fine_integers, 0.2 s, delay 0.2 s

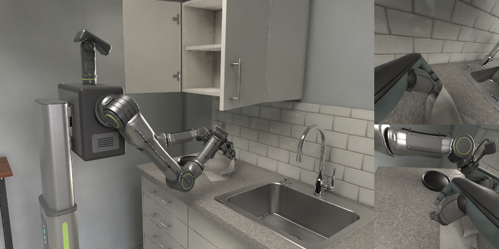R 637 -64 985, -25 24 -94, 59 81 5, 10, tips 18 36 148, 18 75 149, 8 52 89, -12 48 79, -25 46 71. L 847 -115 987, -2 -73 -69, -99 10 -7, 0, tips 17 -47 150, 20 -62 150, 8 -54 75, -12 -51 67, -26 -49 60. Camera -367 -1329 1530, 57 80 -20, 81 -58 0
63740,-6397,98546,-8647,-26804,-2199,981,1784,3589,14804,1840,7498,14874,767,5201,8853,-1162,4792,7878,-2511,4637,7088,84727,-11459,98704,16321,-18629,7796,0,1702,-4742,14958,1973,-6234,14966,756,-5373,7477,-1185,-5081,6671,-2610,-4946,6049

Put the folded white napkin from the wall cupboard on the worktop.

63814,-6436,98537,-8649,-26805,-2202,979,1782,3597,14803,1818,7522,14877,755,5191,8888,-1174,4815,7888,-2557,4633,7102,85026,-11561,97049,16478,-18860,7645,0,1997,-7135,14127,2370,-4087,14124,757,-5296,7536,-1199,-5108,6655,-2520,-4862,6094
